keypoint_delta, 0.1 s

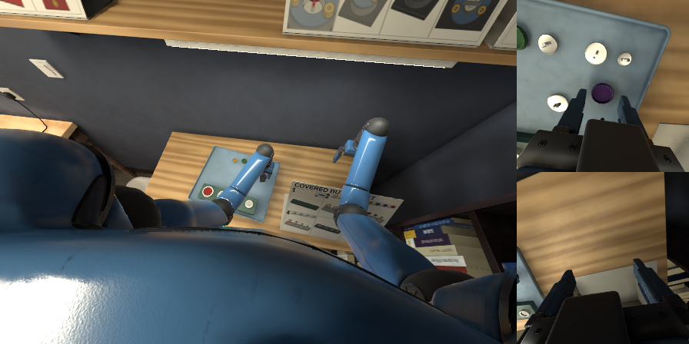R 403 680 396, 0 100 0, 97 0 -25, 94. L 29 847 413, 0 100 0, 96 0 -30, 52. Base. Camera 892, 0 89 45, 100 0 0

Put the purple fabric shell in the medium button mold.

L499510500 B500500500
